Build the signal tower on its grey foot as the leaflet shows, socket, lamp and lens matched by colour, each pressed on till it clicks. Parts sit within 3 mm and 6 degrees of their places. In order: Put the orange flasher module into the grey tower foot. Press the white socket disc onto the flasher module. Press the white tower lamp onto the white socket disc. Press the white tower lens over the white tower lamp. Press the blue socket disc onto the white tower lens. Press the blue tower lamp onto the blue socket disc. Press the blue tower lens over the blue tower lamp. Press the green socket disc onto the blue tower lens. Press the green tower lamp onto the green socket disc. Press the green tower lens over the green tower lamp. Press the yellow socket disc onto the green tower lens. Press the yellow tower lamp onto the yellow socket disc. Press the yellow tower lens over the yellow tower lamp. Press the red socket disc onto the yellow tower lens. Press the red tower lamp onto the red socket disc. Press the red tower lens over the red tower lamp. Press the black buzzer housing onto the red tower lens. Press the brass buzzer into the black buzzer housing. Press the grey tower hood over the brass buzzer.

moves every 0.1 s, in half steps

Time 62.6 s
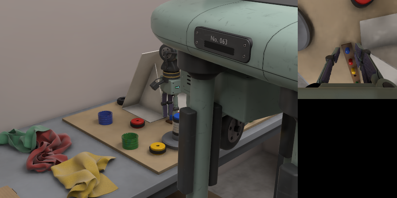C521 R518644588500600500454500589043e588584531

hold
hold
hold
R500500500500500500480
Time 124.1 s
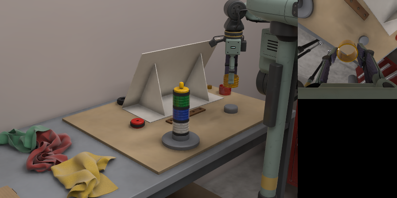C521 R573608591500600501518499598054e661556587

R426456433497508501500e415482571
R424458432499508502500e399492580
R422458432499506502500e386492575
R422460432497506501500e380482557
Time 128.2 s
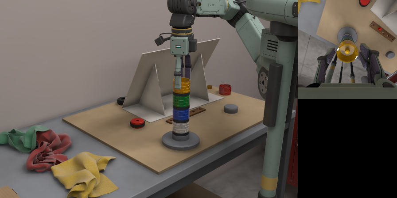C521 R524597546500600500531500595071e583553611

R497492501
R492476503
R478476513501500503500
R451500530502500505500
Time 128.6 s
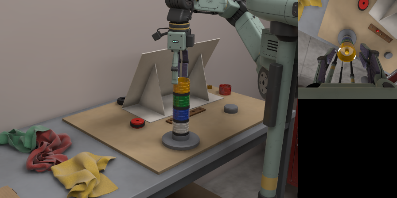C521 R521593547499600500531500595071e582552611

R431528543501500507500
R429550549503500508500
R433564553503500510500
R439570555504500512500e493546519
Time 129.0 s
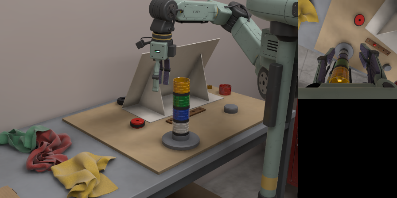C521 R505604558493600502531500595071e578557613

R446572554504500512500
R450576553504500510500
R454580555504500510500
R457580554504500512500
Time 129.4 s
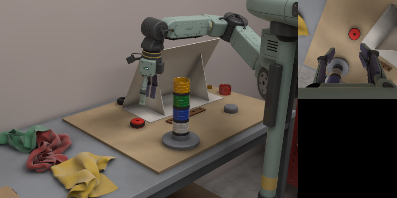C521 R495619569487599504531500595071e578567616

R462578551504500510500
R468574547503500508500
R476564538501500507500
R487546523
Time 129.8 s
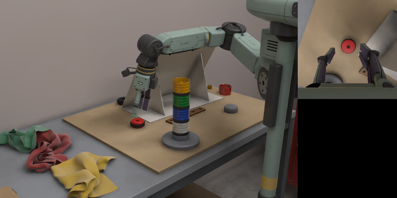C521 R487636579481598506531500595071e578576619

R494530510
R499514502
hold
hold
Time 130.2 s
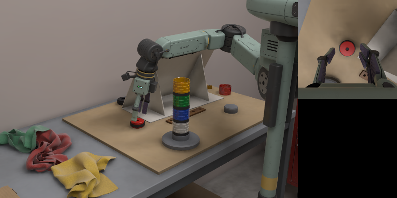C521 R487639580481598506531500595071e578578619

hold
R500520500502500501494
R500538500
R500536500
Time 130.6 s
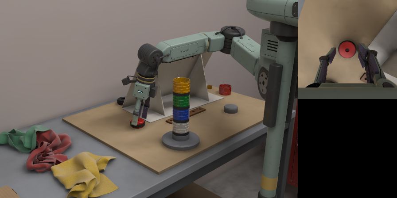C521 R487643580480598507531500595065e578580620

R500522500
R500510500
hold
hold
hold
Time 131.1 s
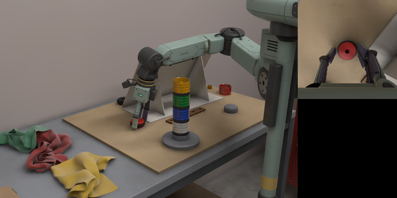C521 R487646580480598507531500595065e578581620

R500500500500500500480
hold
hold
hold
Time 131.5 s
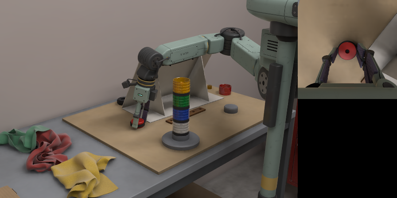C521 R487646580480598507531500595055e578581620

hold
hold
R500488500
R500468500
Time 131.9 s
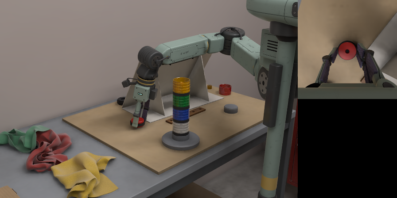C521 R487644580480598507531500595054e578581620

R501442498
R504414495e504470495
R509398489e506458491
R514396482
